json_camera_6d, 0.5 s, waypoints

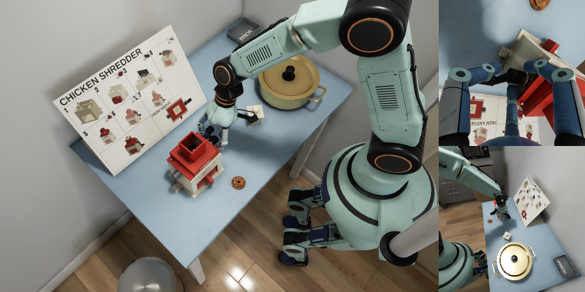R -10 -25 984, -17 65 74, -67 47 -57, 40, tips 0 -26 146, 25 15 146, -26 15 146. Base. Camera 961, 0 -48 -88
{"arm": {"position": [-0.010, -0.025, 0.984], "rotation": [0.720, 0.593, -0.361, -0.673, 0.471, -0.570], "gripper": 0.040, "thumb": [0.000, -0.026, 0.146], "index": [0.025, 0.015, 0.146], "middle": [-0.026, 0.015, 0.146]}, "base": [0.000, 0.000, 0.000]}

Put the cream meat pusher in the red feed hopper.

{"arm": {"position": [0.001, -0.050, 0.962], "rotation": [0.723, 0.591, -0.359, -0.672, 0.482, -0.562], "gripper": 0.043, "thumb": [0.000, -0.030, 0.146], "index": [0.026, 0.015, 0.147], "middle": [-0.026, 0.015, 0.147]}, "base": [0.000, 0.000, 0.000]}
